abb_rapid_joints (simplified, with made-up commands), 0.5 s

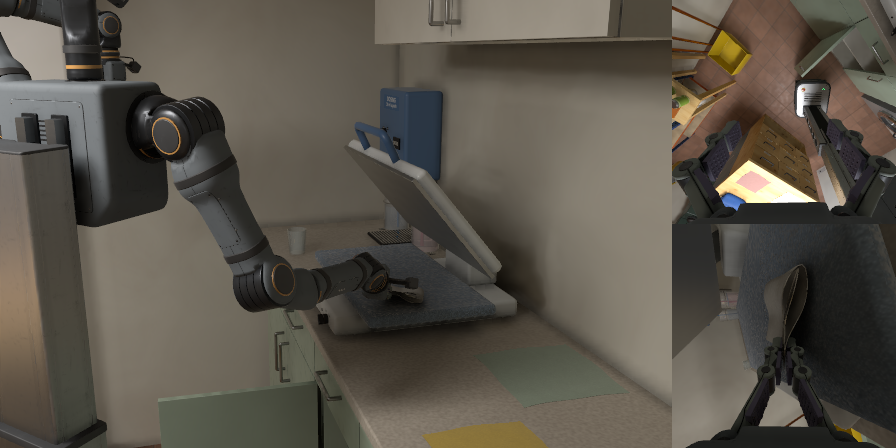R joints 6 21 77 53 -29 -128, 639 -315 106, 84 19 -51, -49 -11 -86, 3. L joints 4 144 111 143 -76 13, 403 337 519, 0 0 -100, 0 -100 0, 106. Torso joints 936. Camera -775 -1001 685, 84 49 -25, 50 -86 -1
T_ROB_R: MoveAbsJ [6.1,20.8,76.9,52.7,-29.2,-127.5], v10, fine, tool0;
T_ROB_R: g_MoveTo 3.0;
T_ROB_L: MoveAbsJ [3.7,144.4,111.5,143.3,-76.2,12.7], v10, fine, tool0;
T_ROB_L: g_MoveTo 106.0;
Set_torso [935.9];

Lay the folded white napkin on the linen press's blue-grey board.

T_ROB_R: MoveAbsJ [5.7,24.1,86.9,36.6,-49.8,-108.6], v150, fine, tool0;
T_ROB_R: g_MoveTo 16.1;
